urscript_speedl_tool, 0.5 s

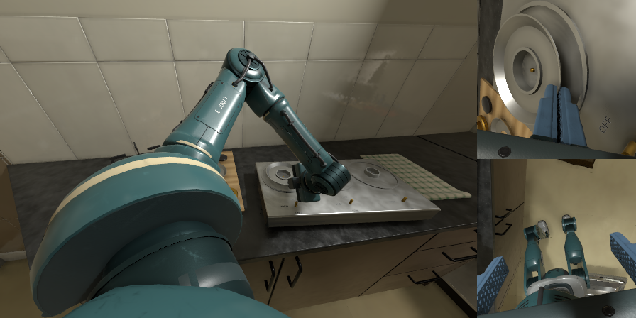R 377 12 4, 0 100 0, 50 0 -87, 110. L 188 388 412, -8 73 68, 10 69 -72, 2. Base. Head 60 34. Camera 492, 0 56 83, 100 0 0

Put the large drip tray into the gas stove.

speedl(in_tool([0.000, 0.000, 0.000, 0.00, 0.00, 0.00]), a=5) # right
rq_move(0) # right
speedl(in_tool([0.000, 0.013, 0.011, 0.00, 0.00, 0.00]), a=5) # left
rq_move(255) # left
set_base([0.000, 0.000, 0.000])
set_head([0.00, 0.00])
